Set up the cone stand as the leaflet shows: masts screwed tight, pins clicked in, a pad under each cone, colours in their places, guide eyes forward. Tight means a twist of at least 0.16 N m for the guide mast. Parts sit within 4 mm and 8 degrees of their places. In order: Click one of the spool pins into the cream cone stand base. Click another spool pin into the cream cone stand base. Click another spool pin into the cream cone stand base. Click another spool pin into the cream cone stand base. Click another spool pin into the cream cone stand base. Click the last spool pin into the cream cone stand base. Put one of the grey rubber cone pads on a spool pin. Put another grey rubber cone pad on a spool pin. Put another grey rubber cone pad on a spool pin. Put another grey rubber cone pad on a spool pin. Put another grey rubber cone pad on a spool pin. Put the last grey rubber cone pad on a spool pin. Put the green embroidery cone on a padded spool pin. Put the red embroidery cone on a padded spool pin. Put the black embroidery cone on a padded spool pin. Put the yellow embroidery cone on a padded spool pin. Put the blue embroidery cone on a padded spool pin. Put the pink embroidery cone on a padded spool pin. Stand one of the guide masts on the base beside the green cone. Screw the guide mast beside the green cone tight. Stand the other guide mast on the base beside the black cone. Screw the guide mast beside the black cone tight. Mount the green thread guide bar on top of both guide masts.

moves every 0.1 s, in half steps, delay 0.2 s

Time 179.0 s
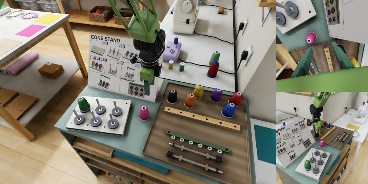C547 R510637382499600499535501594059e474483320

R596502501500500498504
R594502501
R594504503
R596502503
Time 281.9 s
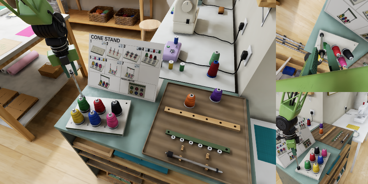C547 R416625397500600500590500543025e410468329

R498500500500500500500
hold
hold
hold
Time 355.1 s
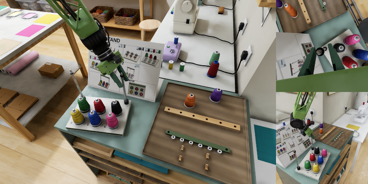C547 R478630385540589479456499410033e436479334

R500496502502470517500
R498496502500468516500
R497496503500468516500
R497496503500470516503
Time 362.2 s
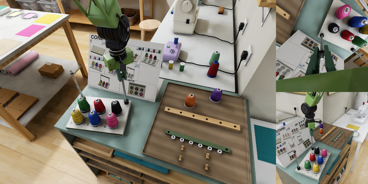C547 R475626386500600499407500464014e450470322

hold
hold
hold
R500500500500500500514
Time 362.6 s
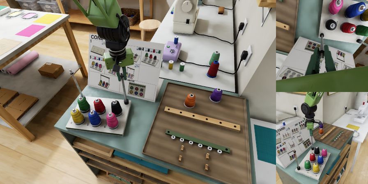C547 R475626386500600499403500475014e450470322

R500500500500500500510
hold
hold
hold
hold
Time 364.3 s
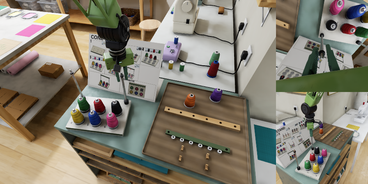C547 R475626386501600499407500463025e450470322

R500500500500438500500
R500500500500438500500
R500500500500438500500
R500500500500436500500
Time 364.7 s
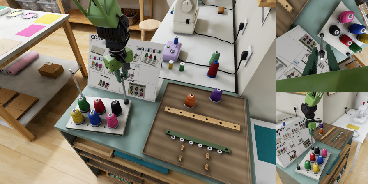C547 R475626386501600500433500425025e450470322

R500500500500436500500
R500500500498438500500
R500500500498438500500
R500500502500438500500
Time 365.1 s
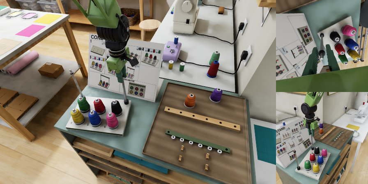C547 R476626386501600500480500402025e450470322

R500500500500438502500
R500500500500438502500
R502500500500438500500
R500500500500438500500
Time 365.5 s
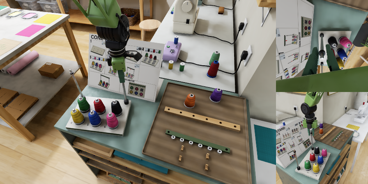C547 R476626386500600500526500403025e450470322

R500500500500438500500
R500500500500438500500
R500500500500438500500
R500500500500438500500
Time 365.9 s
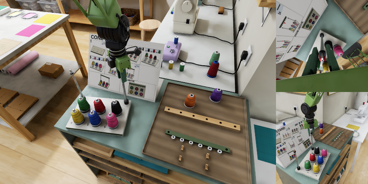C547 R476626387500600500567500425025e450470322

R500500500500438500500
R500500500500438500500
R500500500500438500500
R500500500500438500500
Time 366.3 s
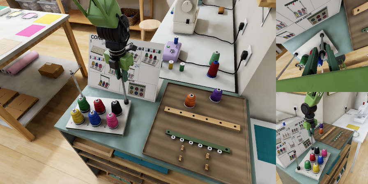C547 R476626387500600500591500458025e450470322

R500500500500438500500
R500500500500438500500
R500500500498438500500
R500500500498452500500
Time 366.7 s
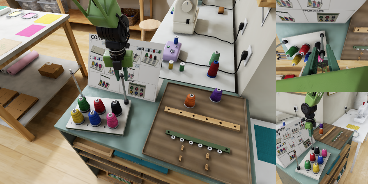C547 R475626387500600501600500503025e450470322

R500500500500476500500
hold
hold
hold
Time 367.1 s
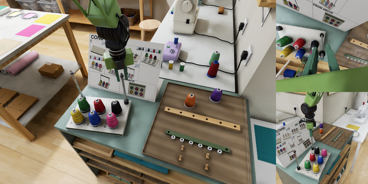C547 R475626387500600500597500525025e450470322

hold
hold
hold
R500500500500500500475
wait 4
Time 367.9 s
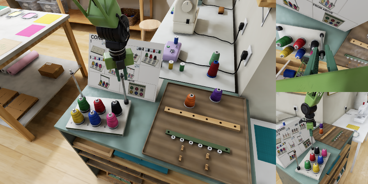C547 R475626387500600500597500525015e450470322

hold
hold
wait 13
R500500500500516500500
R500500500500544500500
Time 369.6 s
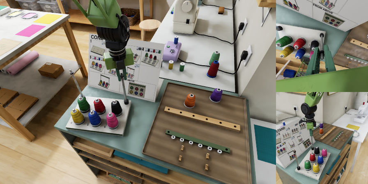C547 R475626387500600500597500525014e450470322

R500500500500566500500
R500500500500572500500
R500500500500574500500
R500500500500574500500
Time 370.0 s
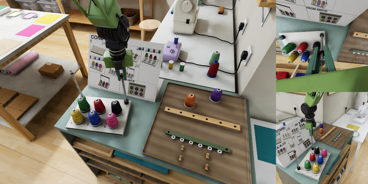C547 R475626387500600500599500490014e450470322

R500500498500572500500
R500500498500572500500
R500500500500574500500
R500500500500574498500
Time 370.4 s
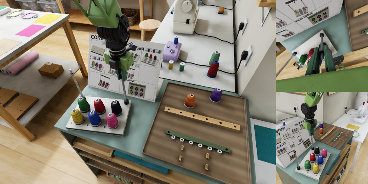C547 R476626387500600500580500440014e450470322

R500500500500572498500
R500500500500572500500
R500500498500574500500
R500500498500574500500
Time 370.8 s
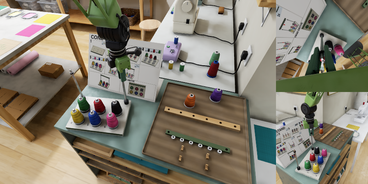C547 R476626386500600500531500405014e450470322

R500500500500574500500
R500500500500572500500
R500500500500572498500
R500500500500574498500
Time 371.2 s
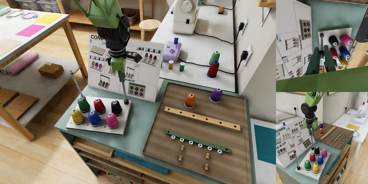C547 R476626386500600500484500401014e450470322

R500500500500574500500
R500500500500572500500
R500500500500572498500
R500500500500574498500
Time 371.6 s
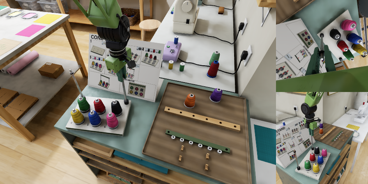C547 R475626386500600499435500424014e450470322

R500500500500574500500
R500500500500560500500
R500500500500530498500
hold
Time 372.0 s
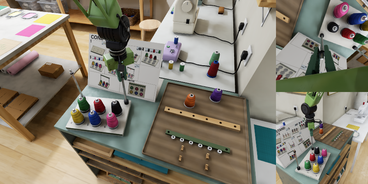C547 R475626385500600499405500468014e450470322

hold
R500500500500500500515
R500500500500500500510
hold
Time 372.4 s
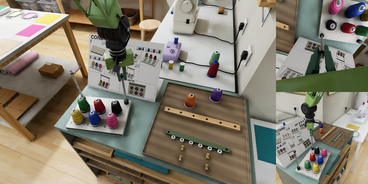C547 R475626385500600499403500475017e450470322

hold
hold
hold
hold
hold
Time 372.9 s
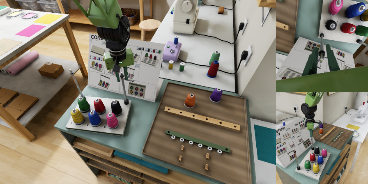C547 R475626385500600499403500475025e450470322

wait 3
R500500500500488500500
R500500500500464500500
R500500500500446500500
R500500500500438500500
R500500500500436500500
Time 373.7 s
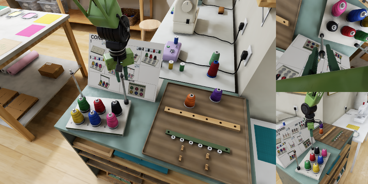C547 R475626385500600499411500454025e450470322

R500500500500438500500
R500500500500438500500
R500500502500438500500
R500500502500438500500
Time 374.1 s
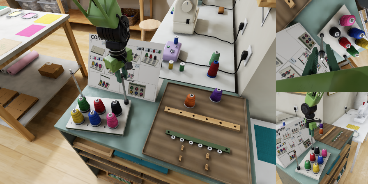C547 R475626386501600500442500419025e450470322

R500500500500438500500
R500500498500438500500
R500500500498438500500
R500500500498438500500
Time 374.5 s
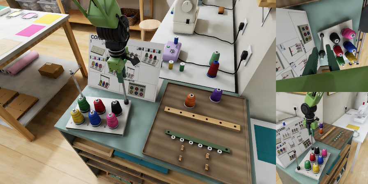C547 R476626386501600500490500400025e450470322

R500500500500438500500
R502500500500438500500
R502500500500438500500
R500502500500438502500
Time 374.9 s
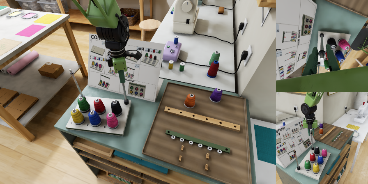C547 R476626386501600500530499405025e450470322

R500500498500438502500
R500500500500438500500
R500500500500438500500
R500498500500436500500
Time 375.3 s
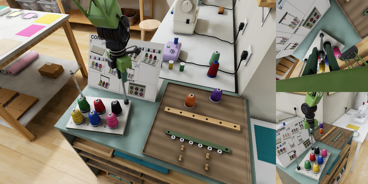C547 R476627387501600500570500428025e450470322

R500500500500436500500
R498500500500438500500
R498500500500438500500
R500500500500438500500
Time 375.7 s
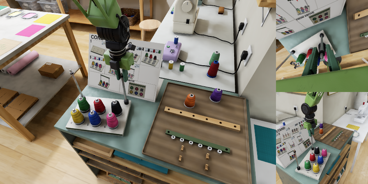C547 R475626387500600500595500468025e450470322

R500500500500438500500
R500500500500438500500
R500500500500450500500
R500500500500474500500
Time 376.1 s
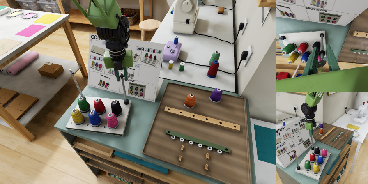C547 R475626387500600501599500514025e450470322

hold
R500500500
hold
hold
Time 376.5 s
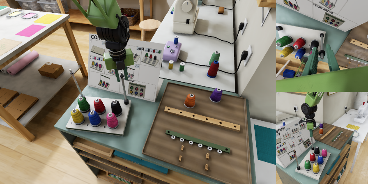C547 R475626387500600501597500525025e450470322

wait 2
R500500502500500500475
hold
R500500500
hold
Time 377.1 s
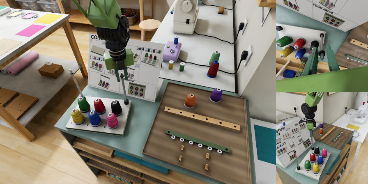C547 R475626387500600501597500525017e450470322

hold
hold
hold
hold
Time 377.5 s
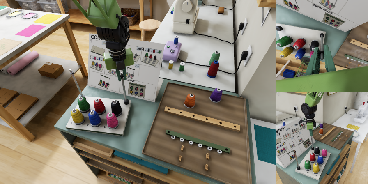C547 R475626387500600501597500525014e450470322

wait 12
R500500500498514500500
R500500500500542500500
R500500500500564500500
R500500500500572500500
R500500500500574500500
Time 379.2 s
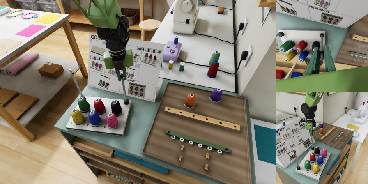C547 R475626387500600500600500492014e450470322

R500500498500574500500
R500500498500572500500
R500500500500572500500
R500500500500574500500
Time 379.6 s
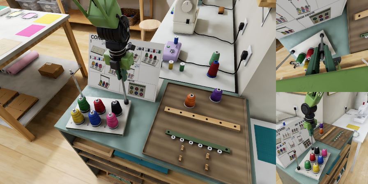C547 R476626387500600500585500447014e450470322

R500500500500574500500
R500500498500572500500
R500500498500572500500
R500500500500574500500
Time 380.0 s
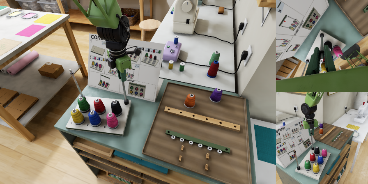C547 R476626386500600500545500411014e450470322

R500500500500574500500
R500500500500572500500
R500500500500572498500
R500500500500574498500
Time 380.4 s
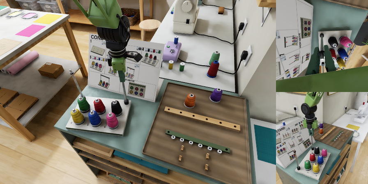C547 R476627386500600500492500400014e450470322

R500500500500574500500
R500500500500572500500
R500500500500572500500
R500500500500574500500
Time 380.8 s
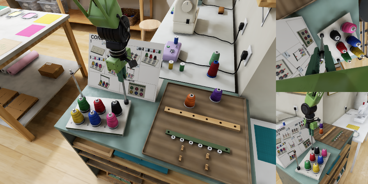C547 R475627386501600499437500423014e450470322

R500500500500574500500
R500500500500574500500
R500500500500562500500
R500500500500534500500
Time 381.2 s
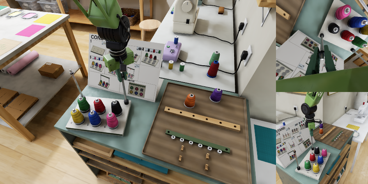C547 R475627385500600499406500466014e450470322

hold
hold
R500500500500500500514
R500500500500500500510
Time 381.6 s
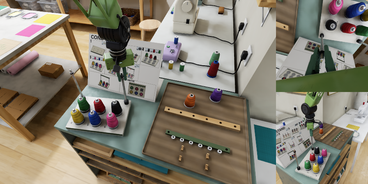C547 R475627385500600499403500475014e450470322

hold
hold
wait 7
R500500500500490500500
R500500500500466500500
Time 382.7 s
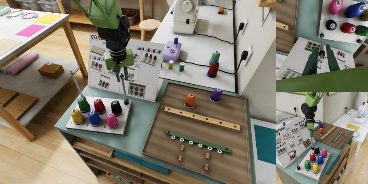C547 R475627385500600499403500475025e450470322

R500500500500446500500
R500500500500438500500
R500500500500438500500
R500500500500438500500
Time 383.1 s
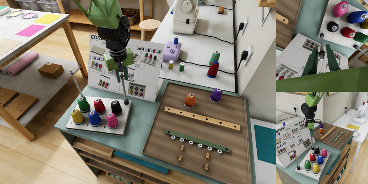C547 R475627385500600499414500449025e450470322

R500500502500438500500
R500500502500438500500
R500500500500438500500
R500500500500438500500
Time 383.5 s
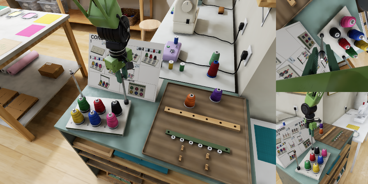C547 R475627386501600499451500413025e450471322

R500500500498438500500
R500500500498438500500
R500500500500438500500
R500500500500438500500
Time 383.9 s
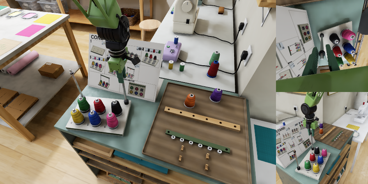C547 R476627386501600499489499401025e450471322

R500500500500438500500
R500500500500438502500
R502500500500438502500
R502500500500438500500
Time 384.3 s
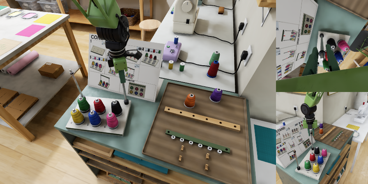C547 R476627386501600500535499406025e450470322

R500500500500438500500
R500498500500438500500
R500500500500438500500
R500502500500438500500
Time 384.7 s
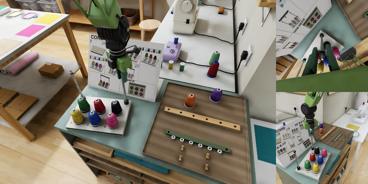C547 R476626387501600500573499432025e450470322

R500500500500436500500
R500500500500436500500
R500500500500438500500
R500500498500438500500
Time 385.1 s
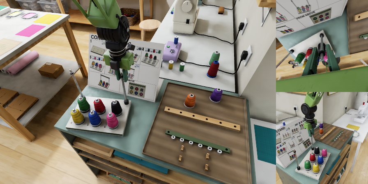C547 R476627387501600500596499472025e450470322

R500500498500438500500
R500500500498448500500
R500500500498472500500
R500500500500492500500
